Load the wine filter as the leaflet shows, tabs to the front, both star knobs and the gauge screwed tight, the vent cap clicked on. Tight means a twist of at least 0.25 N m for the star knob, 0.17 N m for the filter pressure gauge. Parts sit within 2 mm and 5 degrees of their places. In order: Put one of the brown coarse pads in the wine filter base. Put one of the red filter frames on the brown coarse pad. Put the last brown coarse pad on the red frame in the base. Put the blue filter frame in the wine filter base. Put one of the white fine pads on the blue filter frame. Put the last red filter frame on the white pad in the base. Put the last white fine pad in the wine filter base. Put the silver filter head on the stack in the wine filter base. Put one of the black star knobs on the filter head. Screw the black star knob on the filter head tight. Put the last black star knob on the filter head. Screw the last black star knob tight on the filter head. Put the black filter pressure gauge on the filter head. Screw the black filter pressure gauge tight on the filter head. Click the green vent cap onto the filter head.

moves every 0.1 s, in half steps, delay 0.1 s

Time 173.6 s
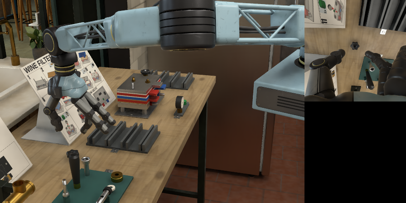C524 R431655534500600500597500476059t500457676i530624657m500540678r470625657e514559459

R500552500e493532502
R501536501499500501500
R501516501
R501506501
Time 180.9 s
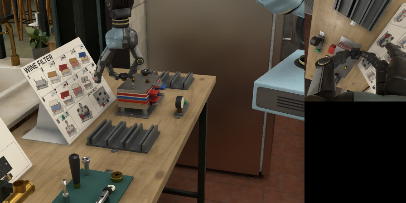C524 R472634606500600500403500474028t500474675i530595676m500525678r470598675e516506518

R527510551500432500500e511484560
R522516538500450500500e506492548
R513518522500472500500e499500528
R506516508e497504513
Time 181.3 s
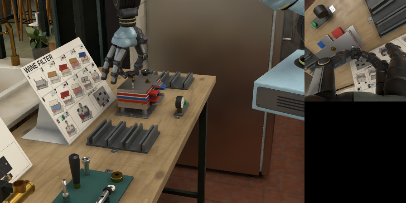C524 R477636616500600500424501435028t500474675i530595676m500525678r470598675e518504528

R501508501
hold
hold
R500500500500500500500
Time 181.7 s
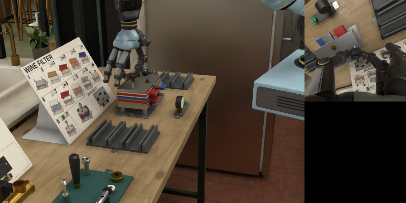C524 R477638616500600500425501434028t500474675i530595676m500525678r470598675e517505529

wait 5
R501504501
R501508501
R503512500499502501500
R503514500
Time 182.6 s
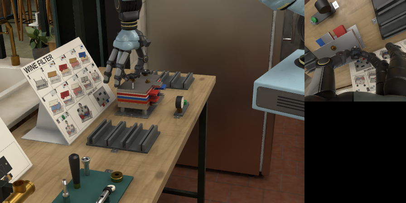C524 R477639616500600500425501434028t500474675i530595676m500525678r470598675e517505529

R503516500
R500518500
R500520500
R500520500
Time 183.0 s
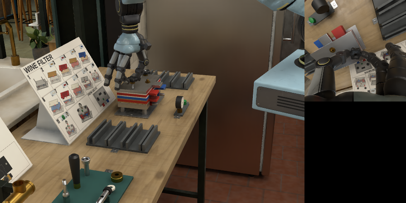C524 R477643616500600500424500435028t500474675i530595676m500525678r470598675e516507531

R500516500
R500512500e494510498
hold
hold
